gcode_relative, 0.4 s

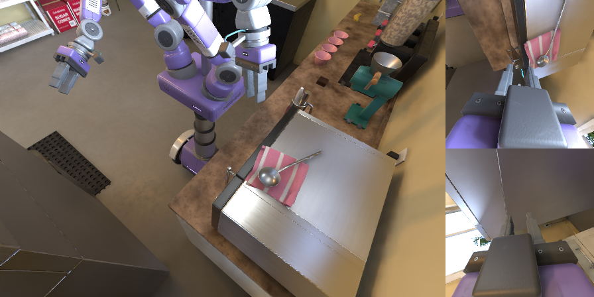R 540 -153 351, 88 32 -34, -28 -21 -94, 30. L 259 412 463, 13 32 -94, 33 88 34, 30. Camera 648 576 825, -46 -29 -84, -61 79 6

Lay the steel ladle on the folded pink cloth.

T2 G91 G1 X-4.9 Y-31.6 Z14.6
